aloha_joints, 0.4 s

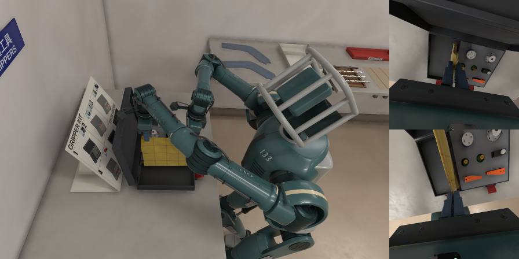R joints 103 40 -80 124 -81 98 -98, 367 -118 202, 17 1 -99, 4 -100 0, 2. L joints 109 -18 -102 36 115 -94 54, 523 -108 203, 0 0 -100, 4 -100 0, 7. Torso joints 316. Base. Camera 403 620 999, -6 -70 -71, -100 -1 9
[1.898, -0.306, -1.789, 0.620, 2.009, -1.646, 0.949, 0.06, 1.803, 0.695, -1.398, 2.158, -1.412, 1.713, -1.702, 0.02, 0.316, 0.000, 0.000, 0.000]

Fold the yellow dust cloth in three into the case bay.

[1.877, -0.232, -1.795, 0.750, 1.988, -1.592, 0.994, 0.05, 1.769, 0.664, -1.431, 2.164, -1.463, 1.681, -1.673, 0.00, 0.317, 0.000, 0.000, 0.000]
